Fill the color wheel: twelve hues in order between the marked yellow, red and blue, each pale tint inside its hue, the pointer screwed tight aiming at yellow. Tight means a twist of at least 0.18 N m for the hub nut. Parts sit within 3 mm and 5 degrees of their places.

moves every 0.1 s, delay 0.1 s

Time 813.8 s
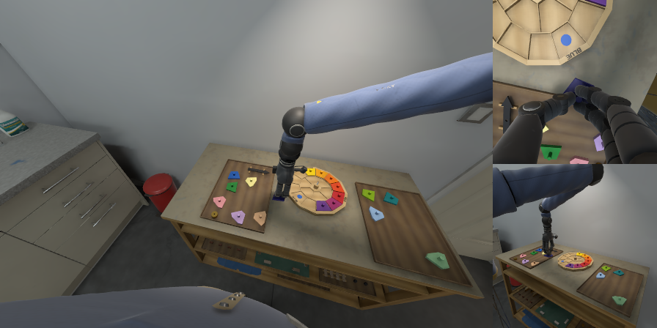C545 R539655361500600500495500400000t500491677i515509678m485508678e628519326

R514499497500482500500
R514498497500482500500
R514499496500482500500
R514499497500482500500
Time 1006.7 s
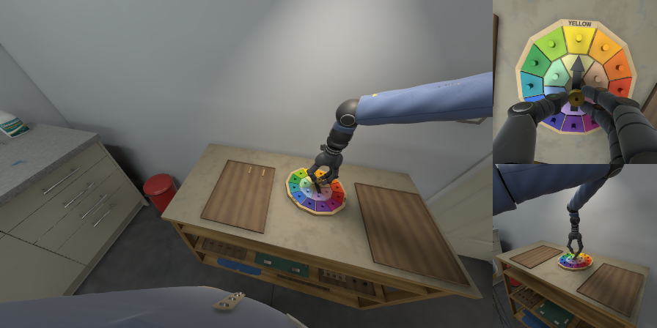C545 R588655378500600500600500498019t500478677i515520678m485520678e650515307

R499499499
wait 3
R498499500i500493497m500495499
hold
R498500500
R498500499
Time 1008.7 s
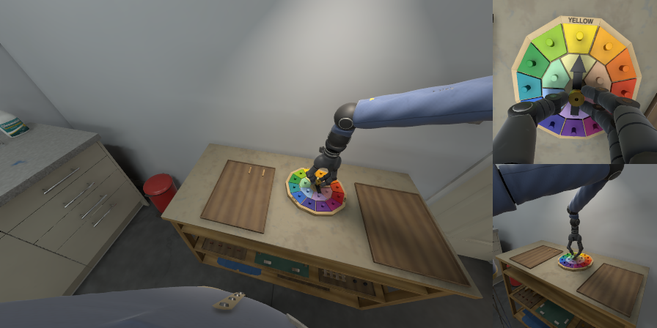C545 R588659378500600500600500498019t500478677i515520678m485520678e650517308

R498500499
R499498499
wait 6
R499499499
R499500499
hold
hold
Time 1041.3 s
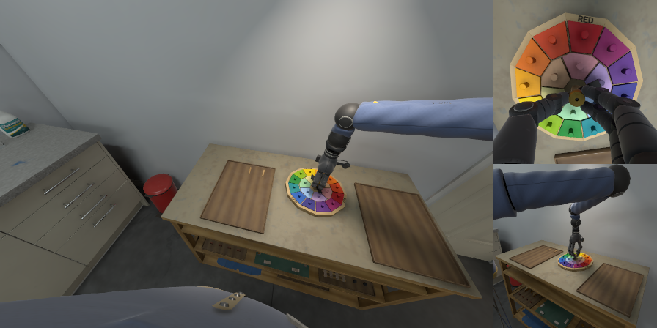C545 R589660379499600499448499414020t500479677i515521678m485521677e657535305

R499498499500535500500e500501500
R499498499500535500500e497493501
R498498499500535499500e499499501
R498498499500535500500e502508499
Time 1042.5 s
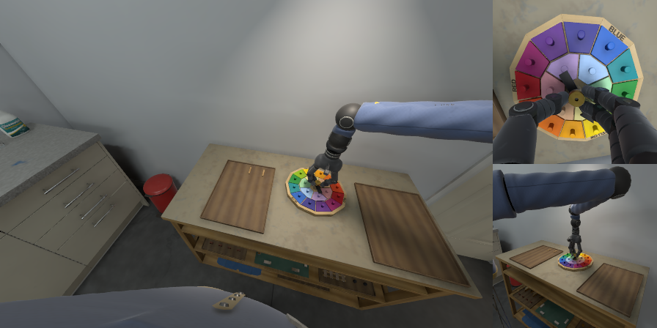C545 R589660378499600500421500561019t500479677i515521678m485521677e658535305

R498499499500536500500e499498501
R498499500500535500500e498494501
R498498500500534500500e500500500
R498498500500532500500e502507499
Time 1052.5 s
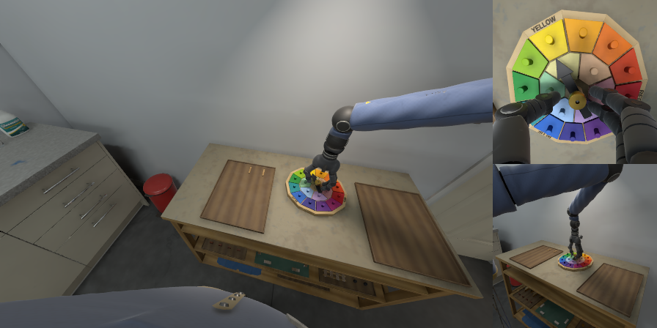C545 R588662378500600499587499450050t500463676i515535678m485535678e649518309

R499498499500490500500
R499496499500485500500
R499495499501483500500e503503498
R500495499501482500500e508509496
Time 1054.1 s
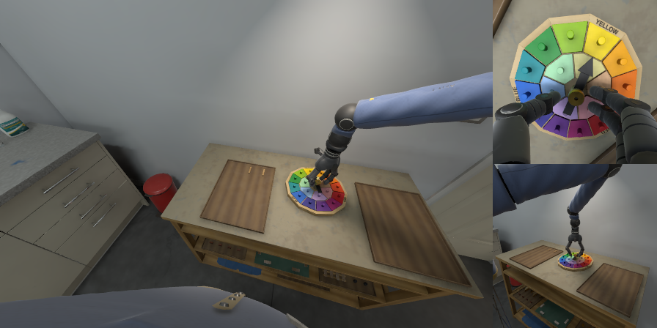C545 R589659378500600500594500535050t500463676i515535678m485535678e648514308

R497498497m500495500
Rt500505500i500495500
R498499499500501500500t500504500i500496500m500496500
R498499500500504500500t500504500i500496500m500496500
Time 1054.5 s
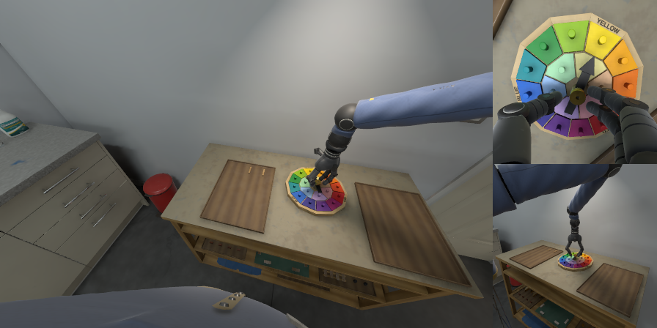C545 R588659377500600500594500535040t500468676i515530678m485531678e648514308

R498499500500509500500t500504500i500495500m500496500e499502502
R499498499500516500500t500504500i500496500m500496500
R499498499500523499500t500504500i500496500m500496500
R498499500500528499500t500504500i500500501m500496500
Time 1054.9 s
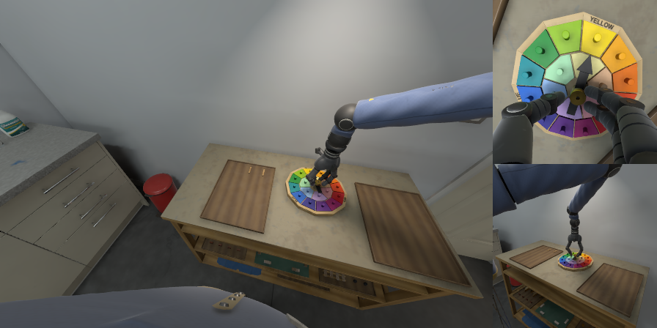C545 R588659377500600500599500517031t500473676i515526678m485526678e649515308

R498499500500531500500t500504500i500501500m500496500
R499499500500532500500t500504500m500496500
R499499500500532500500t500504500m500496500
R498499500500532500500t500504500m500496500e503510500
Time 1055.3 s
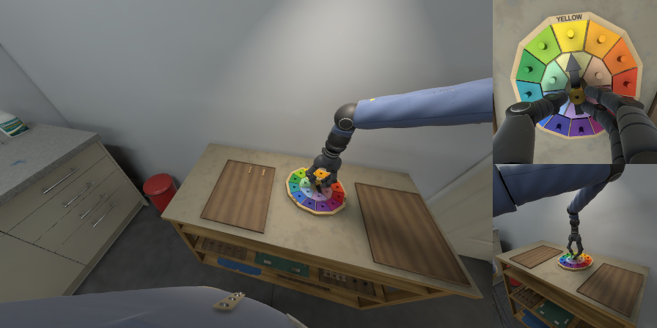C545 R588659377500600500597500476025t500477676i515526678m485522678e651519307

R499499500500532500500t500499500m500496500
R499498501500532499500m500496500
R500499500500532499500m500496500
R499499500500531500500m500501500
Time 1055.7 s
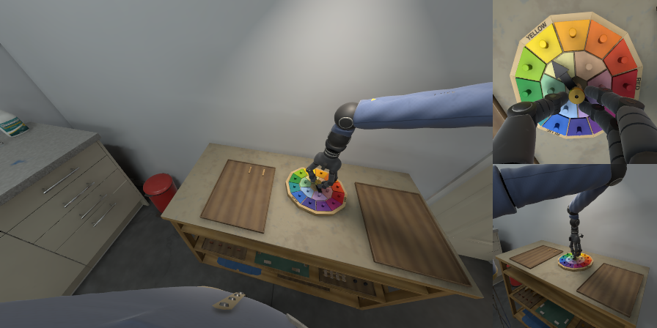C545 R588658378500600500574500433023t500477677i515526678m485518678e653522307

R499499500500531500500t500504499i500498499m500499499
R498499500500532500500t500507498i500495499m500497499e503509500
R498499500500532500500
R500499499499532499500m500497499
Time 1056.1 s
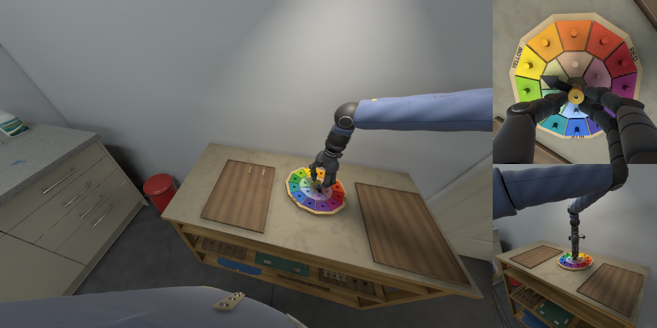C545 R587659378499600500535500406021t500478676i515525677m485517678e655527306

R501499499499532500500t500506498
R501499499500532500500
R501499498500532499500e503509499
R501499498500532499500e502507499
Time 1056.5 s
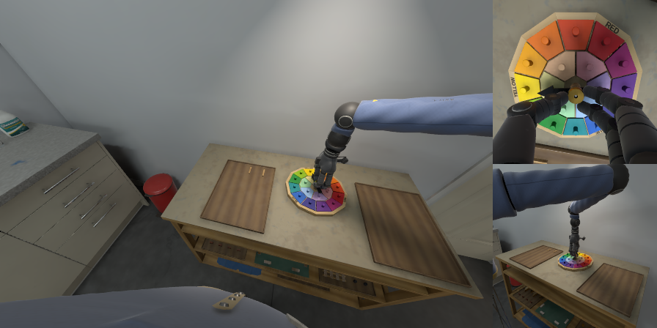C545 R588659379499600500481499402019t500478676i515523677m485515677e657532305

R500499498500532500500e502509499
R501499498500532500500
R501499497499532500500m500499500
R500499497499532500500e501507500
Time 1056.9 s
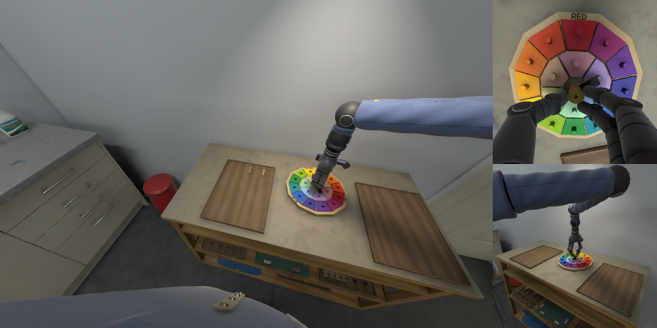C545 R588659379499600500437499423019t500478676i515523678m485515677e658535304

R499499497500532499500e497493502
R499499497500532499500e497493502
R498499497500531500500e501503500
R499499497500531500500e504510498
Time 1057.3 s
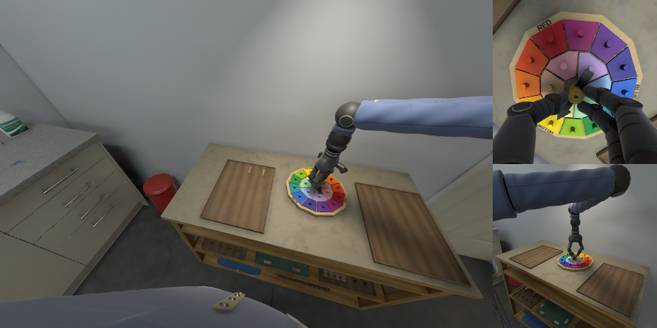C545 R589659378500600500410500456019t500478676i515523678m485515677e657533305

R499499497499532500500e503511499
R498499498499532500500e499500501
R497499498500532500500e496492502
R497498498500532500500e499497500
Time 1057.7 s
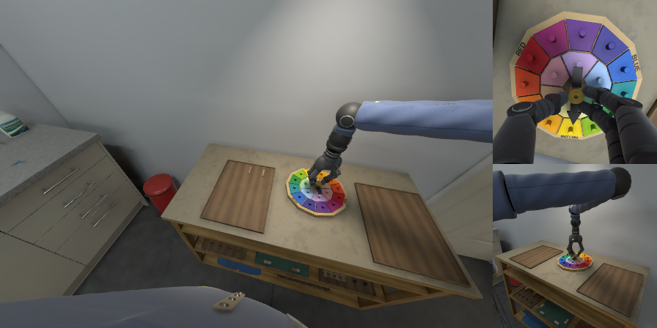C545 R589659378499600500400499509019t500478676i515523678m485515677e657534304

R497498498500532500500e502507499
R497498498500532500500e503510499
R496499498500532500500e502507500
R496499498500531500500e497494502
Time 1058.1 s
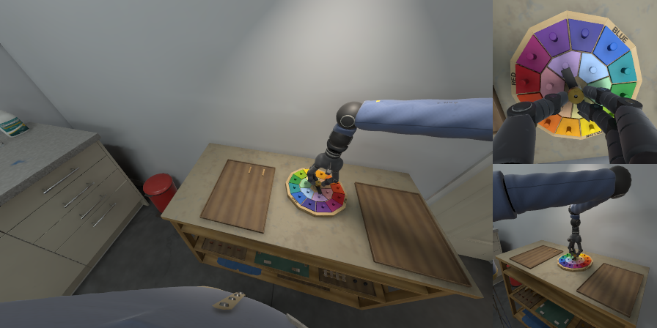C545 R589659378499600500416500555019t500478676i515523678m485515677e658536304

R496498499500531500500e497493502
R496498499500532500500e500503500
R496498499500532500500e502509499
R497499499500532500500e503511499
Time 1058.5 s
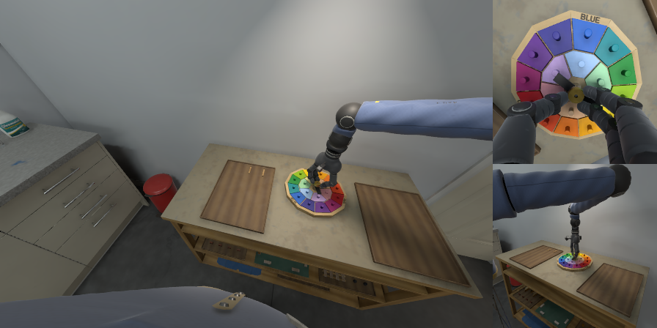C545 R589659378500600500446500584019t500478676i515523678m485515677e658534304

R497499500500531500500e500501501
R496499500500528500500e496491503
R496498500500524500500e497495502
R496498501500518500500e500502500
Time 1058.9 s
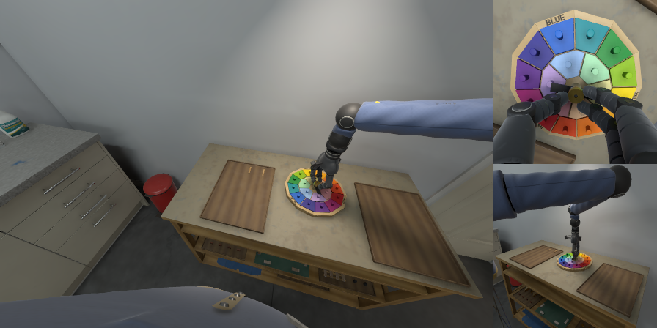C545 R589659377500600500494500600019t500478676i515523678m485515677e657533305

R497499501500511500500e501504500
hold
hold
hold
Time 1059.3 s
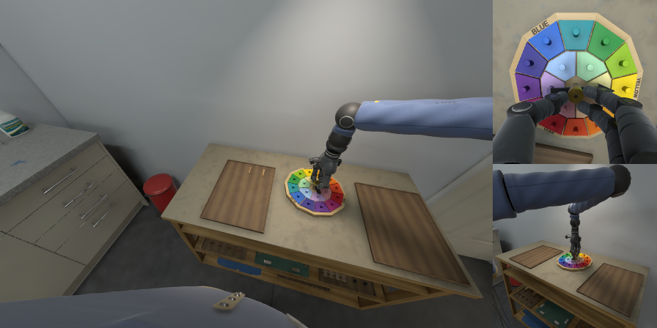C545 R589659377500600499509501600019t500478676i515523678m485515677e658534305

R499499499500500500500
hold
Ri500497499
hold
R499499499500500500500
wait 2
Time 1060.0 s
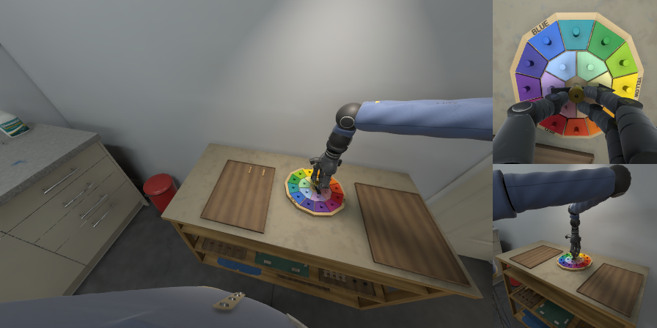C545 R589659377500600499509501600018t500479676i515524678m485515677e658534304

hold
Ri500496499
Rt500502499i500498499
Rt500499500i500501500m500501500
Rt500498500i500502500m500502500
Rt500497500i500503500m500503500
Rt500496500i500504500m500505500
Rt500495500i500504500m500510500
Ri500501500
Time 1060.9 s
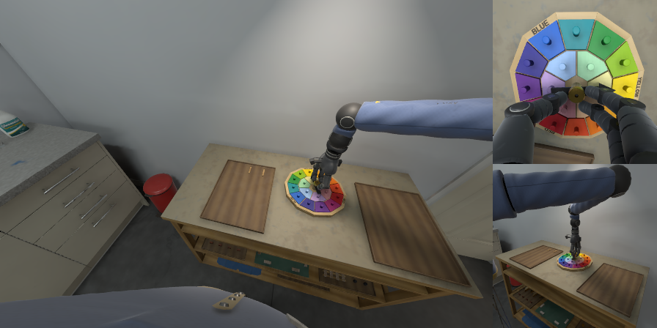C545 R589659377500600499509501600028t500474676i515529678m485520677e658534304

Ri500499500m500507500
R496497500501495500500m500504500
R493496501501488500500m500502501
R494496501500476500500
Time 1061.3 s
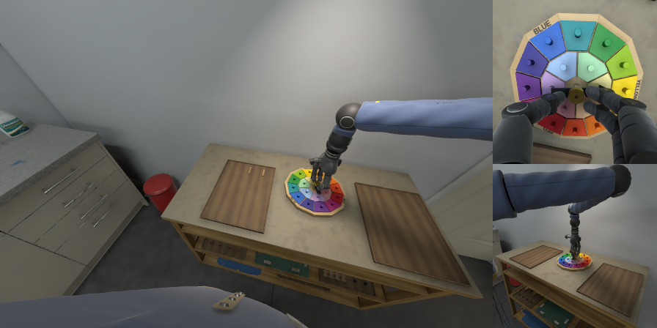C545 R588659377500600500501500600033t500472676i515528678m485527677e658533305

R497498501500463500500e495491503
R499498500500454500500t500499500e495488502
R500498500500452500500e496488502
R500498500500452500500e496489502
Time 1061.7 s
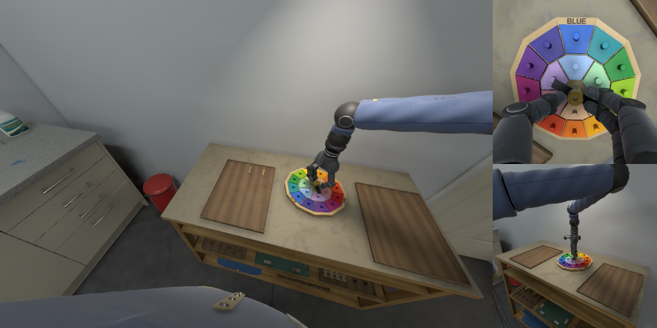C545 R587658377499600500441500581034t500471676i515528678m485528678e655528306

R500498501501452500500e495489502
R499499501500451500500e494489502
R499498501500451500500e493488503
R499498501500452500500e494488503
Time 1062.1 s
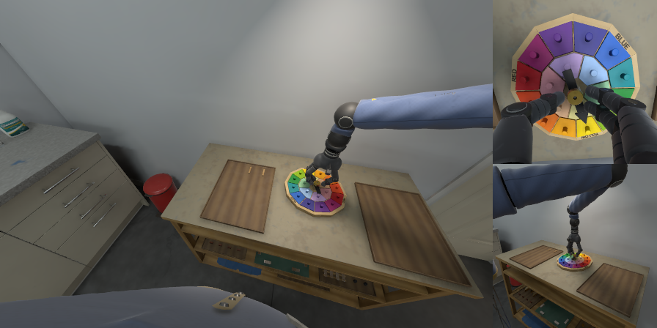C545 R587658378499600500404500528034t500471676i515528678m485528678e653523307

R498498500500452500500e494488503
R498499499500452500500e493488503
R498499500500452500500e492488503
R498498500501452500500e491487503
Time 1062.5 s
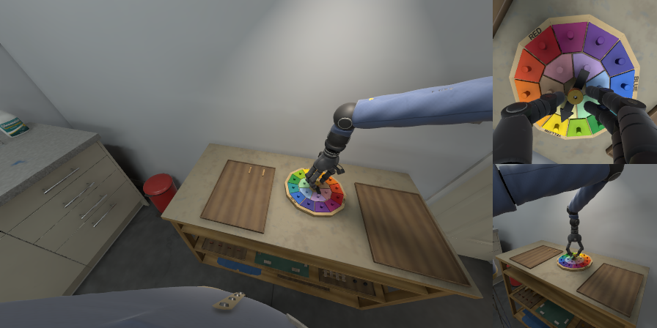C545 R587659378500600499410499457034t500471676i515528678m485528678e650517308

R498498500501452500500e491487503
R498498500500451500500e490487504
R498498500500451500500e490487504
R498499499500452500500e490487504
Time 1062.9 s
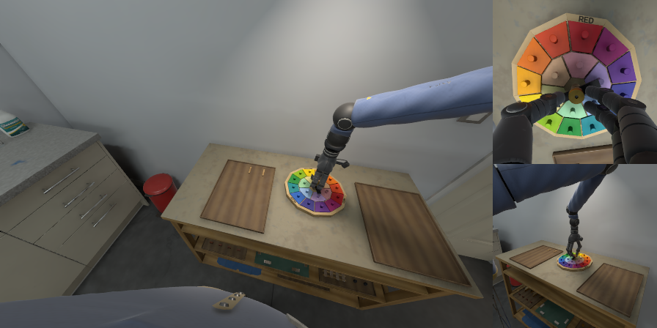C545 R587658378500600499462499407034t500471676i515528678m485528678e645510309

R498499499500451500500e489487504
R498498499500450500500e488486504
R498498498500450500500e487486504
R498498498500449501500e486485504
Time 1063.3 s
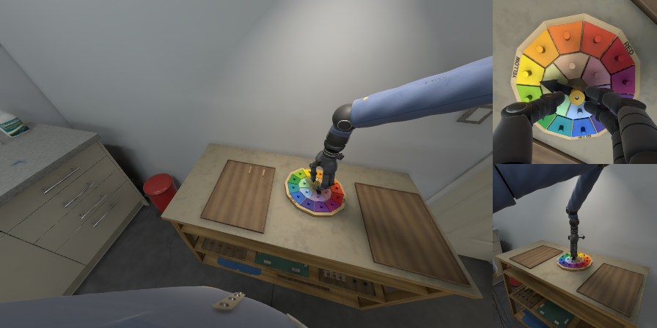C545 R587659378500600499536499407034t500471676i515528678m485528678e640504311

R498499498500449501500e486486504
R498498499501449500500e485486504
R498498498501449500500e485487504
R499498498500450500500e485488504
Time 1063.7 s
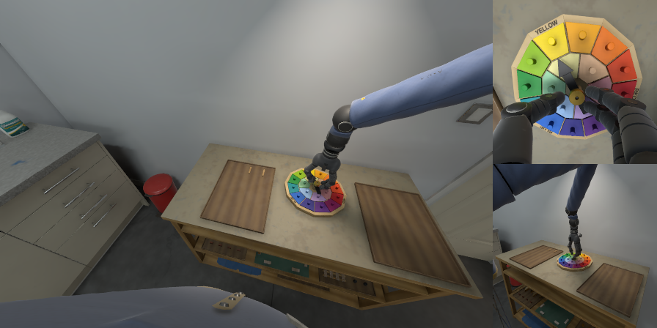C545 R587659377500600500591500459034t500471676i515528678m485528678e633496313

R499500499500462500500e495498503
R499503499500476500500e507510501
R499502499500488500500e509512500
R500501499500496500500e505507500
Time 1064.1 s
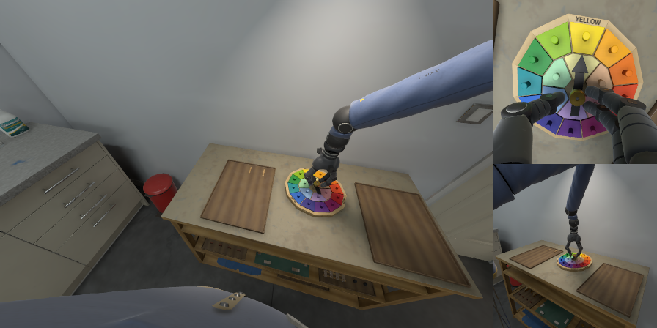C545 R587659377500600500600500508034t500471676i515528678m485528678e631494313

hold
hold
hold
hold
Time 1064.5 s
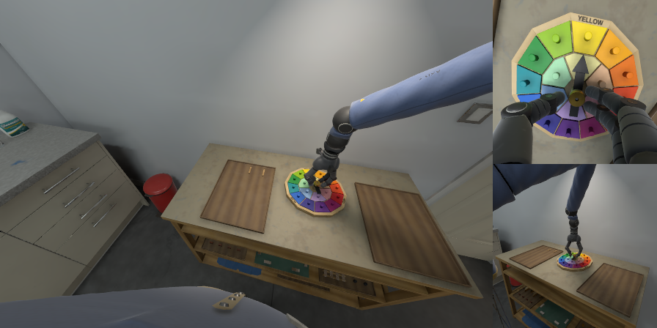C545 R587659377500600500600500509034t500471676i515528678m485528678e631495313

R499498500t500504501i500496501m500495500e505506500
R500497500e509509499
Rt500505500i500495500m500495500
R499499499500501500500t500506500i500494500m500495500
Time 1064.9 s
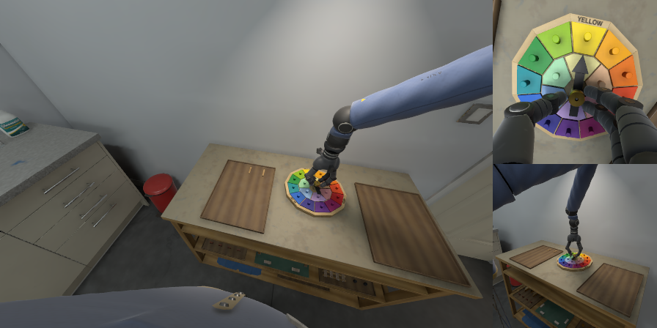C545 R587659377500600500600500509028t500474677i515525678m485524678e633497313

R498499500500504500500t500506500i500494500m500495500e510512499
R498498500500508500500t500502500i500495500m500495500e519522496
R499499500500516500500t500502499i500498499m500497499e525531494
R499499500500523500500t500505498i500496498m500495498e528539494
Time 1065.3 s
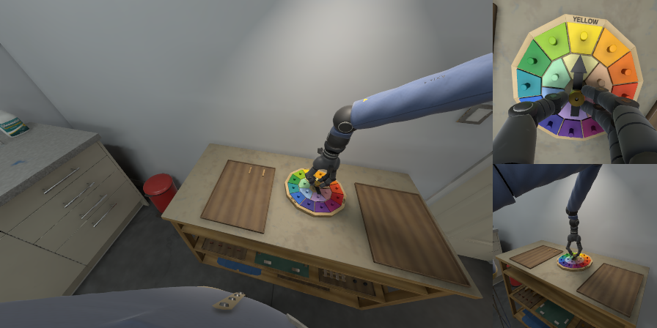C545 R587659377500600500600500500021t500477677i515521679m485521679e638501312

R498499500500527500500t500507497m500495497e529544494
R498499500500530499500e520535496
R498499499500531499500t500505498m500494498e510521498
R498498500500531499500e506513499
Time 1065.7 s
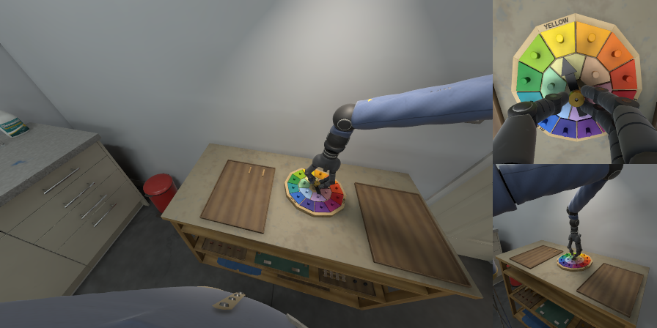C545 R586659377500600500591500458019t500479676i515520678m485522678e648516308

R499498500500532500500e505512499
R499498500500532500500e505512499
R499498499500531500500e505512499
R499498500500531500500e505511499
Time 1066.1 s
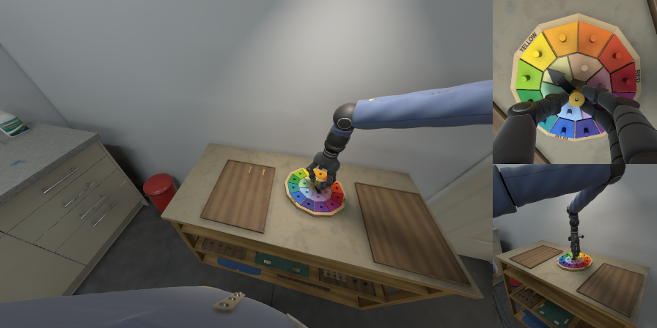C545 R587659378500600500561500421020t500479676i515520678m485521678e651520308

R499498500500531500500e504511500
R498498500500531500500e504511500
R498498500500531500500e503512500
R498499500500531500500e503512499
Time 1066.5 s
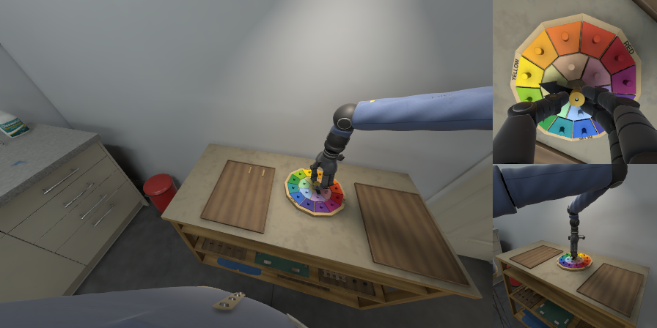C545 R587660378500600500513500401020t500479676i515520678m485521678e654526307

R498498500500531500500e504511499
R498498500500531500500e504511499
R498498500500532500500e502507500
R498498500500532500500e499502501
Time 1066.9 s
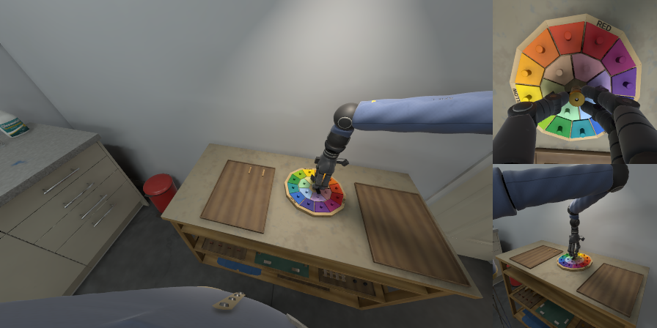C545 R587659378500600499471499404019t500479676i515521678m485521678e655528306

R498499500500531500500e500503501
R498499500500531500500
R498499500500531500500
R498499500500531500500
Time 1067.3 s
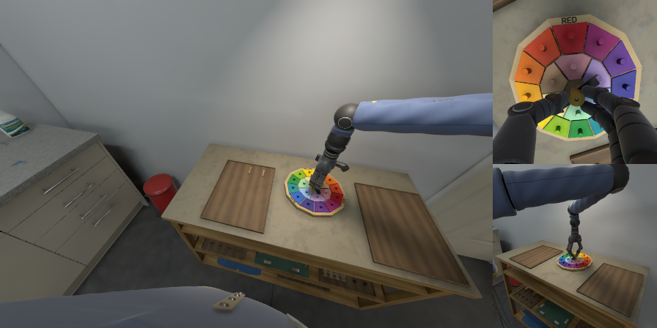C545 R588660378499600499430499428019t500479676i515520678m485521678e656530306

R498499500500531500500
R498498500500531500500e502508499
R498499500500531500500e501507500
R498499500500531499500
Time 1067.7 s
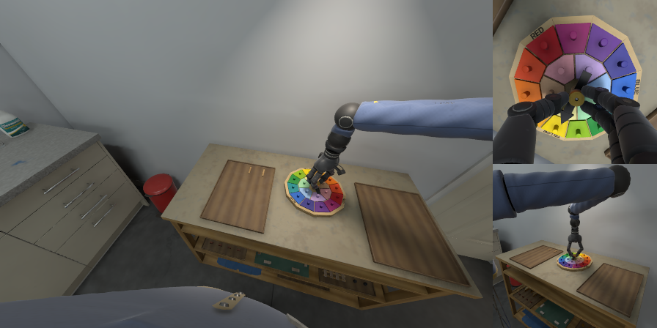C545 R588659378499600499403499474019t500479676i515520678m485521678e657535305

R499499500500531500500e501507500
R499499500500531500500e498494501
R499498500500532500500e497493501
R498498500500532499500e500502500
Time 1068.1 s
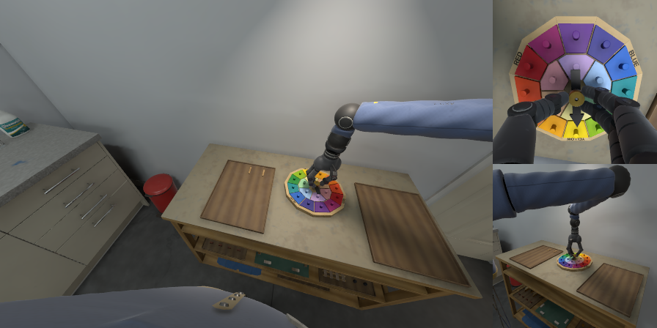C545 R588659378499600499402499521020t500478676i515521678m485520678e657534305

R499499499500531500500e503508498
R499499499500531500500
R499498499500531500500e500499500
R499498499500531499500e497491502
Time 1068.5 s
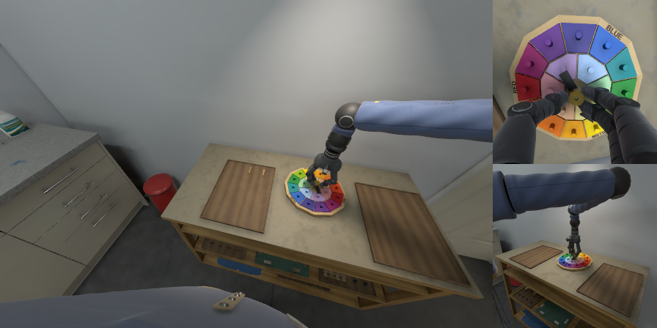C545 R588659377499600500419499559020t500478676i515521678m485520678e658535305

R498499499500531499500e499497501
R498499499500531500500i500495498m500497499e502507499
R498499499500531500500e504510498
R498499499500531500500e503510499
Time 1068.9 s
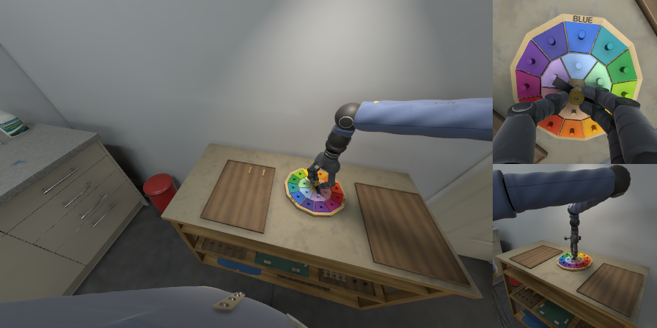C545 R588659377499600500455500589019t500478676i515521678m485519678e658534305

R497499499500528500500e499503501
R497499499500524500500e496492502
R497499499500517500500e496492502
R498499499500510500500
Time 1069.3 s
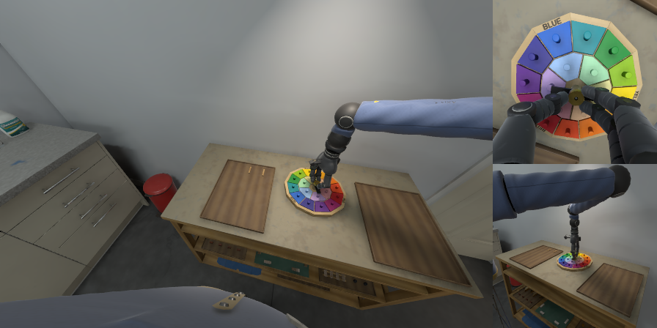C545 R587659377499600500494500600019t500478676i515521678m485519678e657534305

R498499499500504500500
R498499500500501500500
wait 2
Rt500503499i500498499m500499499
Rt500501500i500500501m500499500
Rt500498500i500502500m500502500
Rt500497500i500503500m500503500
